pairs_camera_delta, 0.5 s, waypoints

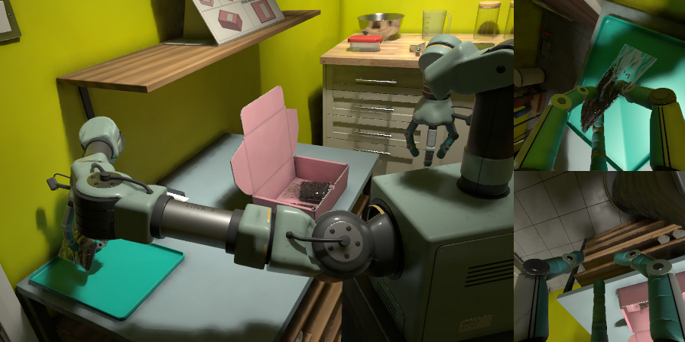R 418 -39 986, 8 88 48, -98 14 -11, 47, tips 0 -32 146, 27 16 146, -27 16 146. L -387 160 887, -22 97 4, -43 -14 89, 34, tips 0 31 146, 9 -6 148, -27 -18 146. Base. Camera 1413, -8 -88 -48

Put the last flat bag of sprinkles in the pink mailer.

R: position x=+0 y=+0 z=+0 grip=-1 thumb thumb_x=+0 thumb_y=-1 thumb_z=+0 index index_x=+0 index_y=+0 index_z=+0 middle middle_x=+0 middle_y=+0 middle_z=+0 | L: position x=+102 y=-46 z=+1 rotation rx=+11.8 ry=+30.5 rz=+7.7 grip=-15 thumb thumb_x=+0 thumb_y=-2 thumb_z=-1 index index_x=-10 index_y=+6 index_z=-6 middle middle_x=+6 middle_y=-2 middle_z=+0
